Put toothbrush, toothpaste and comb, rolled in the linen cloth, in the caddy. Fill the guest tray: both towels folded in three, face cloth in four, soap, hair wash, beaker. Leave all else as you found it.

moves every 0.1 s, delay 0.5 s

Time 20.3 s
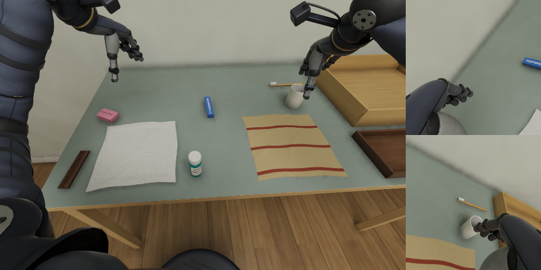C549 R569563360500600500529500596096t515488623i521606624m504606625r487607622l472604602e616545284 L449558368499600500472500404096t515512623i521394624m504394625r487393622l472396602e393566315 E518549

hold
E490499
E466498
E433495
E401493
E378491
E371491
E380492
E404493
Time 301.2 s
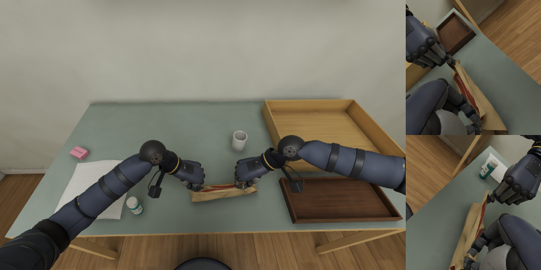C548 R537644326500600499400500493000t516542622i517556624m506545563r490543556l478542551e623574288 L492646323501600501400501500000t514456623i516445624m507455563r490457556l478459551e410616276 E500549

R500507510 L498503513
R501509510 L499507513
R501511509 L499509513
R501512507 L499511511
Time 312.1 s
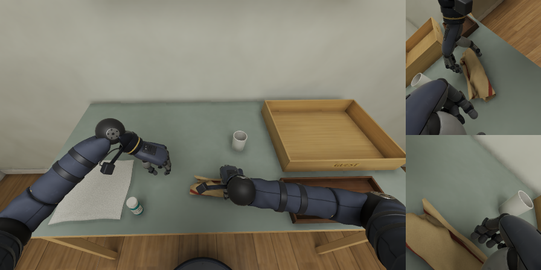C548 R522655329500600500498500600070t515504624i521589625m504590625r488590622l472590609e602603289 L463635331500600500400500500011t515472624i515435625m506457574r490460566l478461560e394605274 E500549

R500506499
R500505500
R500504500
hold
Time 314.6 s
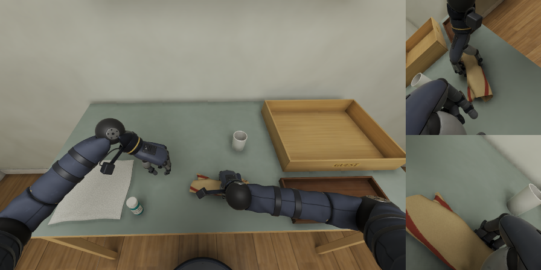C548 R521662329500600500498500600040t516522624i521576625m504575625r488574622l472574609e601605288 L463635331500600500400500500011t515472624i515435625m506457574r490460566l478461560e394605274 E500549

Ri499489499m500496500
hold
Rt500517497
Rm500495499
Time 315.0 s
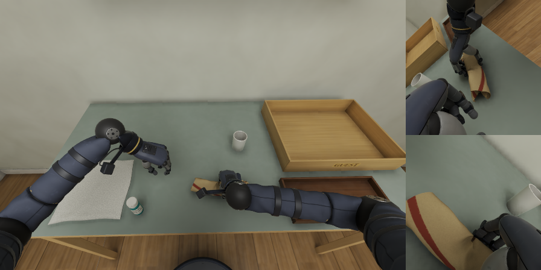C548 R521662329500600500497500600039t516521624i521575625m504574624r488573621l473571609e601605288 L463635331500600500400500500011t515472624i515435625m506457574r490460566l478461560e394605274 E500549

Rt500518496i500489498
Ri500488498m501494499
hold
hold
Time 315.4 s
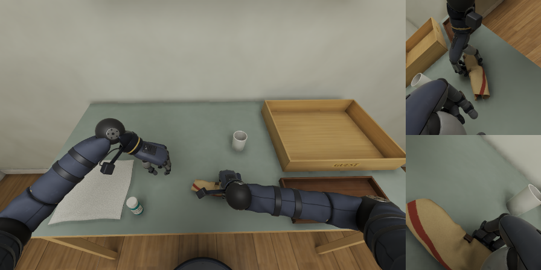C548 R521662329500600500497500600039t516520624i521575626m504574625r488572621l473572609e601605288 L463635331500600500400500500011t515472624i515435625m506457574r490460566l478461560e394605274 E500549

hold
hold
hold
hold
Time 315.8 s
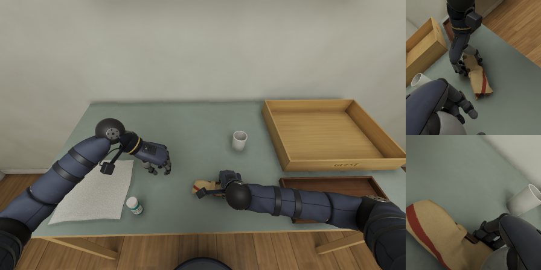C548 R521662329500600500498500600039t516521624i521575626m504574625r488573621l473571609e601605288 L463635331500600500400500500011t515472624i515435625m506457574r490460566l478461560e394605274 E500549

hold
hold
hold
R500501500t501517496i500489498
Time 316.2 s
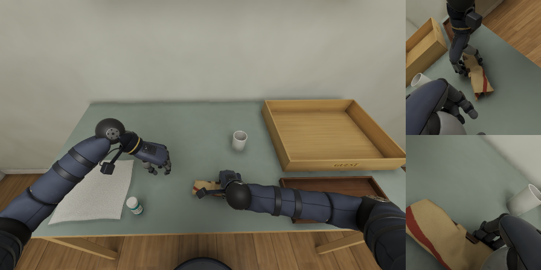C548 R521662329500600500498500600039t516521624i521575626m504574625r488573621l473571609e601605288 L463635331500600500400500500011t515472624i515435625m506457574r490460566l478461560e394605274 E500549

R500500500t500510498i500494499m500498499r500501500l500503500
R500499500t499494500i500506500m500508500r500509501l500513500
R500498500t499488500i500510500m500512500r500513500l500516500
Rt499487500i500511500m500511500
hold
Rt500497500i500502500m500501500
Ri500499500
hold
Rt500501500
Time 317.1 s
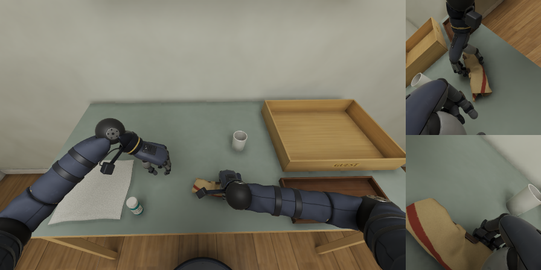C548 R521661329500600500498500600058t515511624i521584626m504584625r488584622l473587610e601604288 L463635331500600500400500500011t515472624i515435625m506457574r490460566l478461560e394605274 E500549

hold
hold
hold
R500498500t500499500i500501500m500501500r500501500l500501500
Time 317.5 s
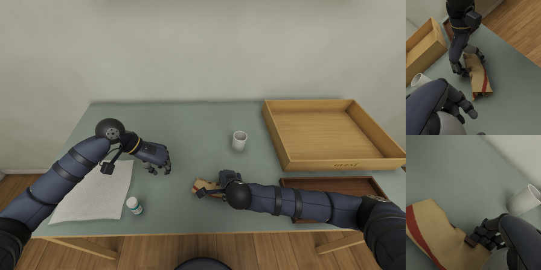C548 R521661329500600500498500600063t515508624i521585626m504585625r488586621l473588609e601604288 L463635331500600500400500500011t515472624i515435625m506457574r490460566l478461560e394605274 E500549

R500496500t500498500i500502500m500502500r500502500l500502499
R500494501
R500492501t500496500i500504500m500504500r500504500l500503499
R501489501
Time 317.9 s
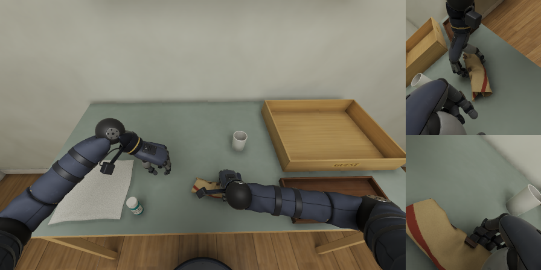C548 R521661329500600500498500600062t515508624i521585626m504585625r488586621l473588609e601604288 L463635331500600500400500500011t515472624i515435625m506457574r490460566l478461560e394605274 E500549

R501487500m500503500
R503485501
R506484502e507491504
R512484503e511488502
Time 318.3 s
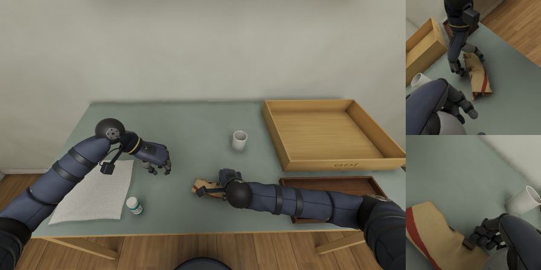C548 R521659329500600500498500600067t515506624i521588626m504588625r487588621l473588610e601604289 L463635331500600500400500500011t515472624i515435625m506457574r490460566l478461560e394605274 E500549

R516485503e515487498
R518485504e516487496
R517487504e515487496
R514491503
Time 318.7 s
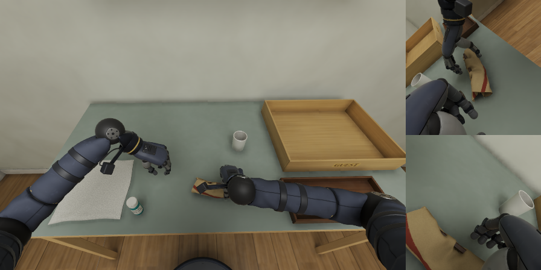C548 R523652330500600500498500600071t515504624i521590626m504590625r487590621l472592608e603601290 L463635331500600500400500500011t515472624i515435625m506457574r490460566l478461560e394605274 E500549

R510494502
R505497501
hold
hold
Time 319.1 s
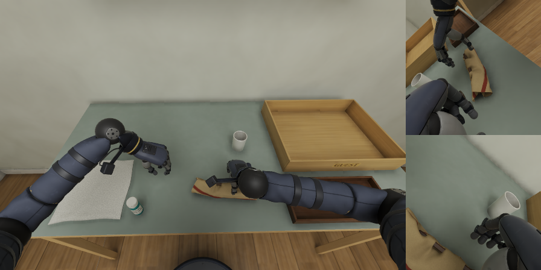C548 R530646331500600500497500600071t515504624i521590626m504590625r487590621l472592608e610596289 L463635331500600500400500500011t515472624i515435625m506457574r490460566l478461560e393605274 E500549

R499501500500501500500t500503500i500497500m500496500r500496500l500497501
R500502499500502500500t500504500i500499500m500499500r500495500l500495501
R500504498500502500500t501510500i500496500m500498500r500495500
R501505497500503500500t500507500i500494500m500493500r500494500l500494500
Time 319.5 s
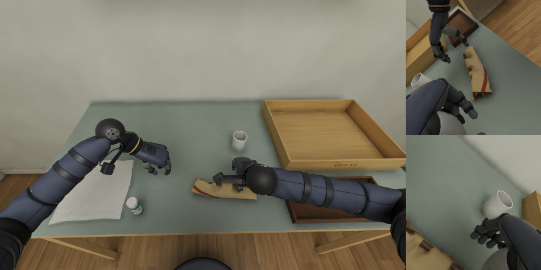C548 R533645332500600500498500600071t515504624i521590626m504590625r487590621l472592608e612594288 L463635331500600500400500500011t515472624i515435625m506457574r490460566l478461560e394605274 E500549

R501505497500504500500t500511500i500489500m500488500r500488500l500488500
R501505497500504500500t500511500i500489500m500488500r500488500l500489500
R500505498500504500500t500510500i500488500m500488500r500488500l500489500
R500505498500503500500t500502500i500494500m500495500r500495500l500496500
R501504498500502500500t500502500i500494500m500495500r500495500l500495500
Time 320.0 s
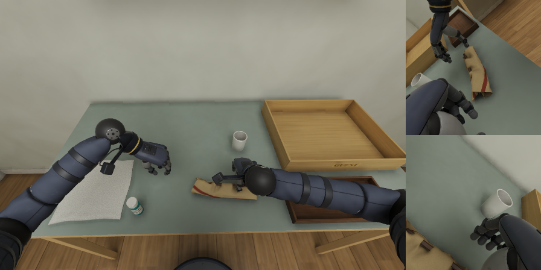C548 R532646332500600500500500600062t515510624i521587626m504588625r488585621l472587609e611595287 L463635331500600500400500500011t515472624i515435625m506457574r490460566l478461560e394605274 E500549

R501503498500502500500t500503500i500494500m500495500r500495500l500495500
Ri500494500m500495500
Rt500504500i500494500m500495500r500495500l500495500
Rt500505500i500494500m500495500r500495500l500494500
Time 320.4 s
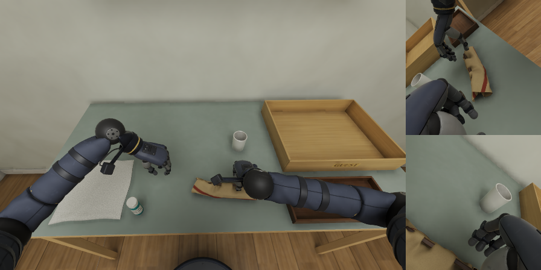C548 R533648330500600500506500600036t515522624i521573626m504573625r488571621l472573609e610597287 L463635331500600500400500500011t515472624i515435625m506457574r490460566l478461560e394605274 E500549

Rt500505500i500494500m500495500r500495500l500494500
Rt500505500i500493500m500495500r500495500l500494500
Rt500505500i500493500m500495500r500495500l500494500
Rt500505500i500493500m500495500r500495500l500494500
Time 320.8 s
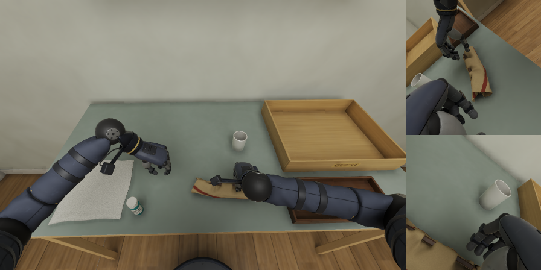C548 R533649330500600500508500600027t515524624i521566626m504567625r488566621l472568609e610598286 L463635331500600500400500500011t515472624i515435625m506457574r490460566l478461560e394605274 E500549

Rt500505500i500493499m500495500r500495500l501494500
Rt500505500m500495500r500495500
Rt500505500m500494500r500495500
Rt500505500m500495500r500497500
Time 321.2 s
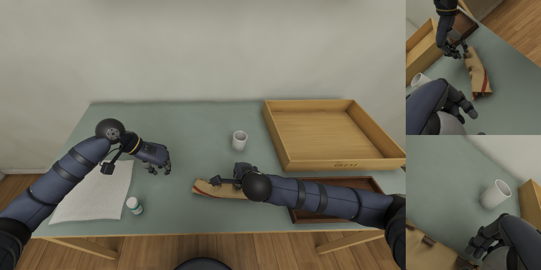C548 R533649330500600500508500600015t515530625i521558626m504561626r488559621l472560610e610598286 L463635331500600500400500500011t515472624i515435625m506457574r490460566l478461560e394605274 E500549

Rt500506500
R500501500t500503499m500499499
Rt500507498i500496499m500498499
R500503500t501511496i499493498m500497499
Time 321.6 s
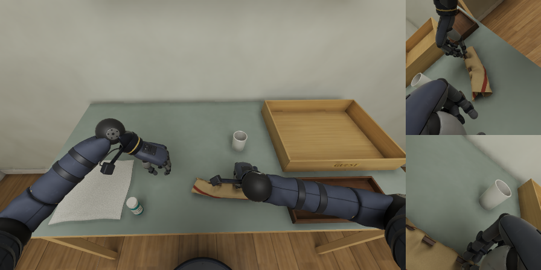C548 R533649330500600500508500600002t515536625i521551625m504555626r487553622l473554610e610598286 L463635331500600500400500500011t515472624i515435625m506457574r490460566l478461560e394605274 E500549

R500504500t501512496m500497499
R500505499i499493497
R500506499t501510497
R500506500
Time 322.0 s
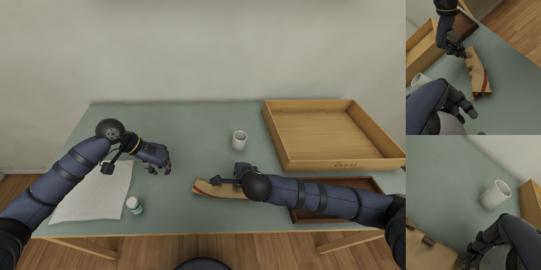C548 R533649330500600500508500600000t515540625i521551625m504551625r487551622l473553610e610598286 L463635331500600500400500500011t515472624i515435625m506457574r490460566l478461560e394605274 E500549

R500505500t502510496
R500504500
R500503500
hold
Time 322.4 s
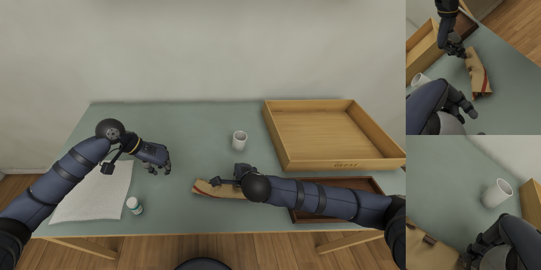C548 R533651330500600500508500600000t515542624i521551626m504549625r487551622l473553610e610599286 L463635331500600500400500500011t515472624i515435625m506457574r490460566l478461560e394605274 E500549

hold
hold
hold
hold
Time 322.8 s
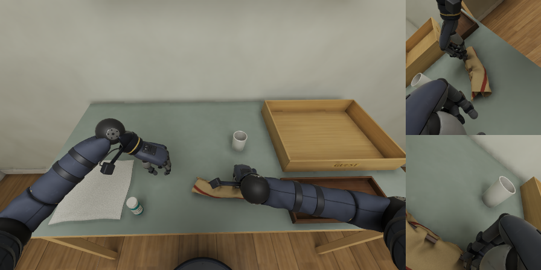C548 R533653330500600500508500600000t515543624i521551626m504549625r487551622l473553610e610599285 L463635331500600500400500500011t515472624i515435625m506457574r490460566l478461560e394605274 E500549

hold
hold
hold
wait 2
R500502500
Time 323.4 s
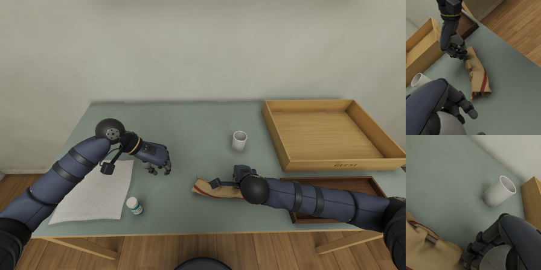C548 R533653330500600500508500600000t515543624i521551625m504549625r487551622l473553610e610599285 L463635331500600500400500500011t515472624i515435625m506457574r490460566l478461560e394605274 E500549

R500503499
R499503499
R499503500i499492497m500497499r500496500l500496500
R500503500t501506498i500494498m500498499
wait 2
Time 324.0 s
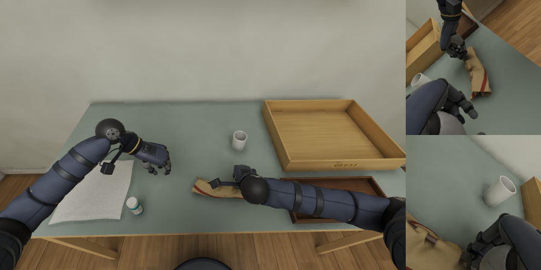C548 R533654330500600500508500600000t515543624i521551625m504549625r487551622l473553610e610599285 L463635331500600500400500500011t515472624i515435625m506457574r490460566l478461560e394605274 E500549

Rm500499500
hold
hold
hold
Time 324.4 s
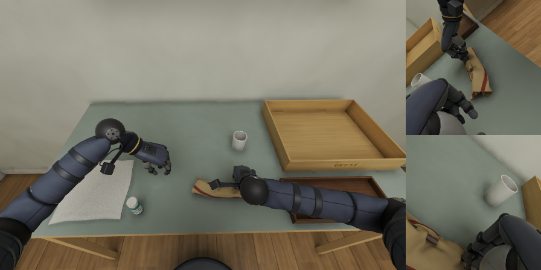C548 R533655330500600500508500600000t515542624i521550625m504549625r487548622l473550610e609600285 L463635331500600500400500500011t515472624i515435625m506457574r490460566l478461560e394605274 E500549

R500498500t501506498
R500495501t501504499i499498499m500501500r500502500l499502500
R500491501500499500500t500493500i500509501m500508500r500508500l498513501
R499487501500498500500t500497500i499505500m500507500r500508500l499507500e502493506
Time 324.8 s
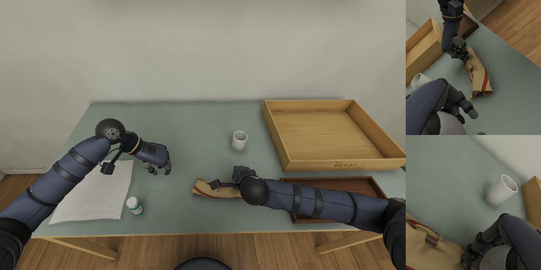C548 R533655330500600500508500600000t515542624i522550625m504549625r487547622l473549610e609600285 L463635331500600500400500500011t515472624i515435625m506457574r490460566l478461560e394605274 E500549

R498485501500498500500t500489501i500514501m500513501r500514501l500511500
R498486502500498500500t500496500i500503499m500505500r500506500l501504499
R499489501t500489500i500510499m500510500r500509500l501509499
R499493500t500486500i500513499m500514500r500514500l501512500
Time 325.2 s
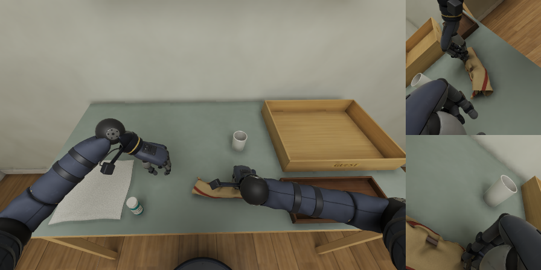C548 R533653330500600500508500600000t515541624i522551626m504549625r487548622l472550610e610599285 L463635331500600500400500500011t515472624i515435625m506457574r490460566l478461560e394605274 E500549

Rl500513500
Rr500509500l500510500
hold
hold
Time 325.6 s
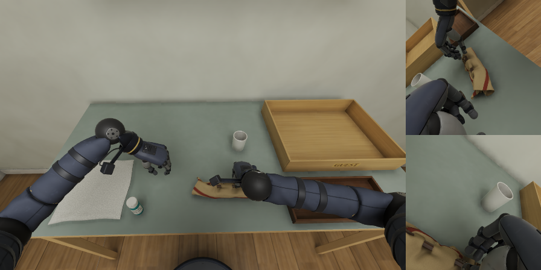C548 R532647330500600500505500600013t515533624i521561626m504561625r487560622l472562609e610597287 L463635331500600500400500500011t515472624i515435625m506457574r490460566l478461560e394605274 E500549

hold
Rt500496500i499505501m500496498r500499499
Rt500487501i497515502m501483487r501487494l501494499
Rt500477501i495522501m502471467r502470476l505476491
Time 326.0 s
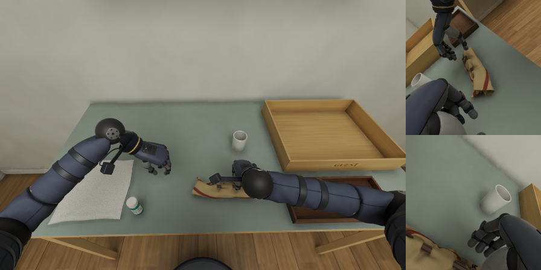C548 R532646330500600500505500600039t515520625i521574625m504574625r487574622l472576609e610596288 L463635331500600500400500500011t515472624i515435625m506457574r490460566l478461560e394605274 E500549

Rt501474498i495522498m502476459r502468457l507462470
Rt501481497i497516496m502488465r504482454l505471458
Rm501498485r502495473l503489465
Rm500499494r500500491l500501482
Rm500500497r499500496l501500493
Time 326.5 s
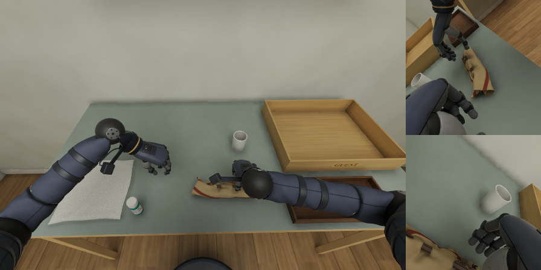C548 R532646330500600500505500600048t514511625i519585627m504562617r488566618l473573609e610596288 L463635331500600500400500500011t515472624i515435625m506457574r490460566l478461560e394605274 E500549

Rr499500496l501500496
R501499500500499500500t500502501i500498501
R501499501500498500500t500501501i500499501 L502500501
R502499501500496500500t500504501i500496501 L504500501500499500500
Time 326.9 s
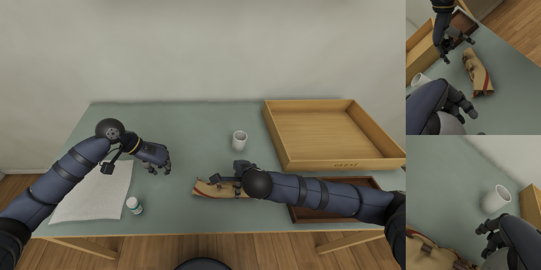C548 R532646330500600500505500600071t515488623i516605624m506544578r491540570l478539565e610596288 L463635331500600500400500500011t515472624i515435625m506457574r490460566l478461560e394605274 E500549

R504499502500492500500 L507501502
R505499502500489500500t500504501i500494501 L510501502i500499500
R507498503500487500500t500504501i500495501 L513502503500499500500
R508498504500485500500t500508502i500491502m500500498r500501498l500500498 L514503503
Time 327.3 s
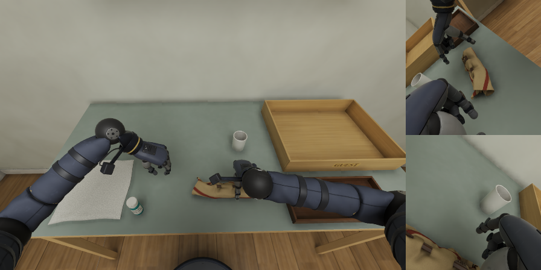C548 R532646330500600500504500600071t515489623i516605624m506544575r490540566l479539560e611596288 L463635331500600500400500500011t515472624i515435625m506457574r490460566l478461560e394605274 E500549

R508498504500484500500t500503500i500495500m500500499r500501500l500499500 L514504504500499500500
R507499504500484501500t500506500i500496500r500500501 L514504504501499500500t500501500
R506499504500484501500t499506499i499498499m500500501l500500501 L514504503501498500500
R506500503500484500500t499506499i499496500e511483497 L514505503
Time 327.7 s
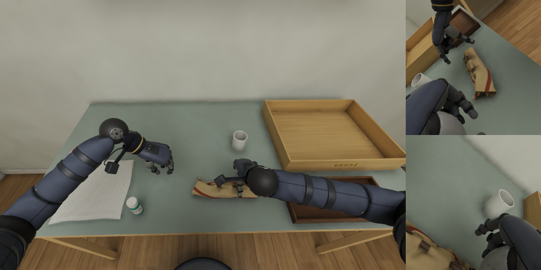C548 R534646331500600500491500600065t515492624i516599625m506544575r490540566l479539560e615592286 L467635332500600500400500499011t515472624i515434625m506457574r490460566l478461560e396606276 E500549

R506500503500484500500t500507499i500496500 L513507503500499500500
R505500503500484500500t500509500i500492500 L513508503500499499500i500499500
R504500503500484500500t500501500i500498500 L513508503500499499500
R504500502500484500500t500505500i500493500m500500498r500500498l501500498 L514508502500499500500t500501500
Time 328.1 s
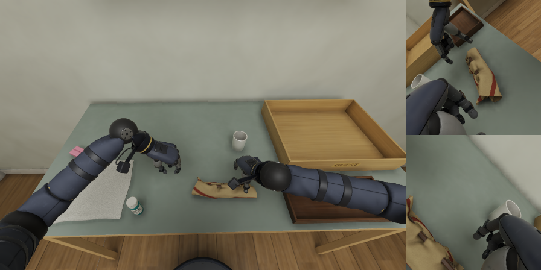C548 R537645333500600500468500595054t515500625i516592626m506544574r490540566l479538560e621585283 L473637334500600501400500497012t515472624i515434625m506457574r490460566l478461560e401608278 E500549

R504500503500484501500t500505500m500499500r500500499l501500500 L514508503
R504500503500484501500t500510500i500489500 L515508503500499500500
R503499503500484500500t500510500i500490500m500500501r500500501l500500501 L514508504500498500500
R502500502500483500500t500509500i500495500 L514509504
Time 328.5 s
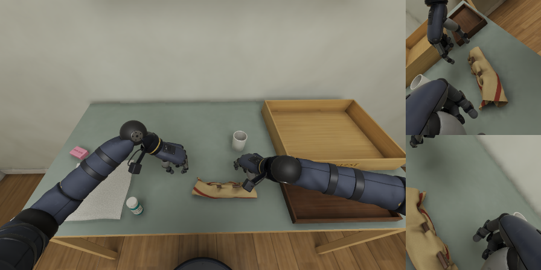C548 R539645335500600500446500584041t515509625i515585626m506544574r490540566l478539560e625579283 L479640335500600501400500495013t515473624i515434625m506457574r490460566l478461560e405610280 E500549

R502504503500483500500t500502500i500495500 L514511505501498500500
R502508504500484500500t500503500i500495500 L515512505501498500500
R502512503500484500500t500501499i500497499 L516512505500498500500
R502515501500484500500t501508499i501493499m500500498r500500498l500500498 L515513504500498500500
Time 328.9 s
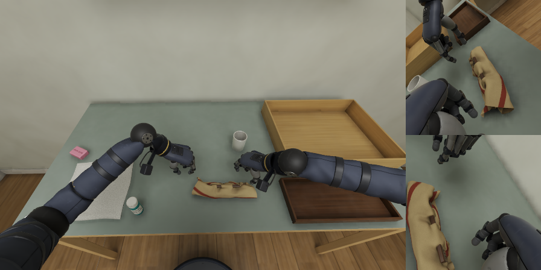C548 R541645336500600500427500569029t515516625i515577626m506543574r490540565l479539560e626574283 L485644337500600500400500493014t515474624i515433625m506457574r490460566l478461560e410612282 E500549

R502516500500484500500t500501500i500499500m499500500r500501500l501500500 L512513503500497500500
R501515500500485500500t500504500i500496500m500500499r500500499l500500499e493502509 L507513501
R500513500500491500500t500501500i499500500m500500501r500500501l500500501 L503512500
R499511500500496500500t500503499i500497499 L501512500
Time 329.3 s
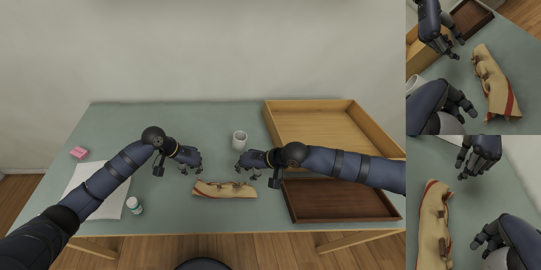C548 R542647338500600500413500549020t515522625i515570626m506543574r490540566l479539560e625572286 L491649339500600501400500491014t515474624i515433625m506457574r490460566l478461560e416614284 E500549

R499511499t500500501i500501500 L499512499
R500510498t500499500 L499510498
R500509497 L499509498
R500507498 L500507498
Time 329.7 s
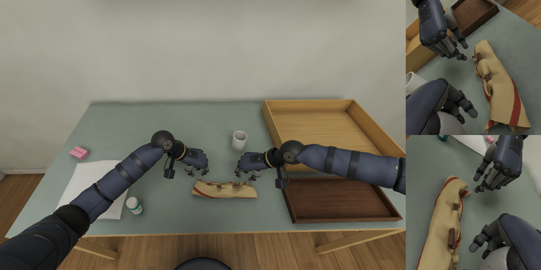C548 R542654338500600500404500529014t515526624i516567625m506543573r490540565l479539559e622574290 L496655340500600500401500488014t515474624i515433625m506457574r490460566l478461560e419616283 E500549

R500505499 L500505498
R500503499t500503500i500498500 L500503498
R500502499t500507499i500494499m500500498r500500498l501500498
Rt501511498i501490498m500500497r500500497
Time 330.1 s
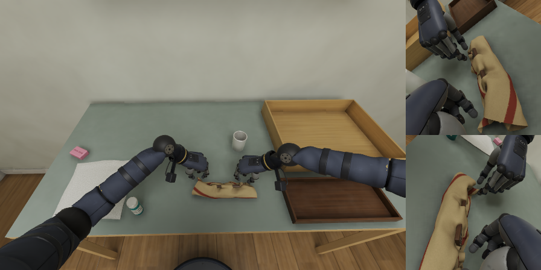C548 R542659338500600500404500527014t515526624i516567625m506543574r490540566l478539560e621576290 L496659340500600500401500488014t515474624i515433625m506457574r490460566l478461560e419617282 E500549

Rt501507498i501493498m500500497l501500497
Rt500502500i500497500m500500497r500500497
Rt499498501i499501501m500500497r500500497l500500497
Rt499497501i499503501m500500497
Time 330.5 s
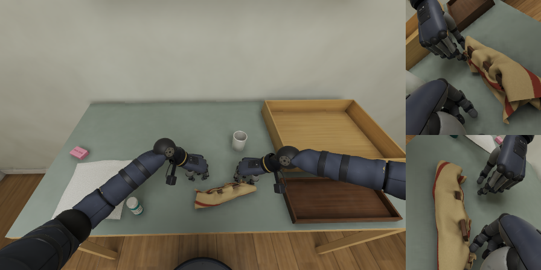C548 R542661337500600500404500527013t515528624i516567625m506543574r490540566l478539560e621577290 L496661339500600500401500488014t515474624i515433625m506457574r490460566l478461560e419617281 E500549

Ri500501500r500501499 Lt500498500i500501500
Ri500501500m500501500l500501500 Lt500496499i500503499
Rt500498501i500502501m500500502r500500502l500500502 Lt500499500i499500500
Rt500496501i499504501m500498504 Lt500496499i500503499
